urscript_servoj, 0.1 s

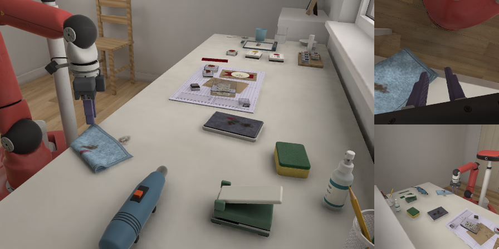R joints -41 -15 1 114 0 81 -31, 274 191 767, 0 0 -100, -95 31 0, 30. Torso joints 194. Camera 1025 84 1134, -78 42 -47, 45 89 3
servoj([-0.7130, -0.2658, 0.0091, 1.9905, 0.0033, 1.4189, -0.5361])
rq_move(186)
set_torso([0.194])

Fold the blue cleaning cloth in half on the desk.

servoj([-0.7125, -0.2589, 0.0073, 1.8955, 0.0047, 1.5042, -0.5555])
